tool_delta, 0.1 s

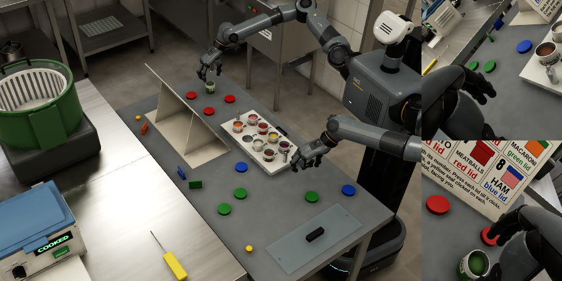R -36 1254 1783, 0 100 0, -87 0 -49, 61, tips 17 8 124, 27 86 125, 6 86 125, -13 40 66. L 314 1234 1170, -1 100 0, 99 1 16, 65, tips 17 -6 124, 27 -88 125, 6 -88 125, -13 -40 66. Base. Camera 1349, -2 68 73, 100 3 0

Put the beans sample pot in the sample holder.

R498503520500500498501t500499500i500500500m500500500r500500500 L457510506500500499501t500500500i500500500m500500500r500500500 B500500500
